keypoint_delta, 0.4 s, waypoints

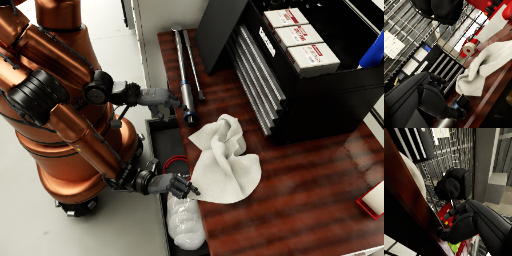R 11 689 304, 87 34 -36, 31 -94 -13, 14, tips 13 21 104, 13 58 105, 5 36 61, -9 34 55. L -40 625 517, 58 81 2, -82 58 0, 41, tips 13 -2 105, 13 -76 106, 5 -37 63, -8 -33 56. Camera 1417, 1 80 60, 100 -1 0

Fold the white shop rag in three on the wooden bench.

R498498501503493499499507501t500506499i500494499m500500500r500500499 L500500500496503500504497500t500500500i500500500m500500500r500500500
